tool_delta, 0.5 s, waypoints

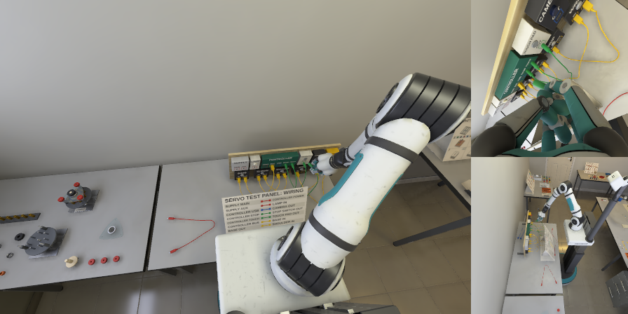R 400 789 519, -18 90 41, -23 36 -90, 20, tips 0 33 86, 3 -4 142, -6 -10 124, -8 5 145, 19 6 101. Base. Camera 1875, 0 80 60, 100 0 0

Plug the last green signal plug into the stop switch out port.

R624454515510514526503t500495514i484509485m491491482r512490491l502501490 B500500500
